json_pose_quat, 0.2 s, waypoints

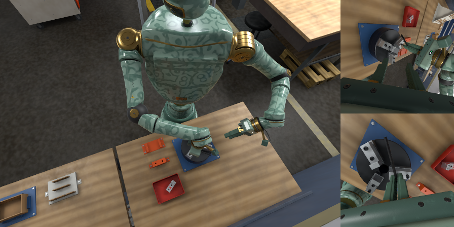R 408 82 142, 0 0 -100, 96 -30 0, 4. L 352 241 224, 20 -74 -64, 17 -62 77, 42. Base. Camera 649 -25 1029, -45 -4 -89, -6 100 -1
{"right": {"position": [0.408, 0.082, 0.142], "rotation": [0.000, -0.805, -0.593, 0.001], "gripper": 0.004}, "left": {"position": [0.352, 0.241, 0.224], "rotation": [0.419, 0.898, 0.122, 0.054], "gripper": 0.042}, "base": [0.000, 0.000, 0.000]}

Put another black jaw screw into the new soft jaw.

{"right": {"position": [0.407, 0.082, 0.137], "rotation": [0.001, -0.802, -0.597, -0.003], "gripper": 0.000}}
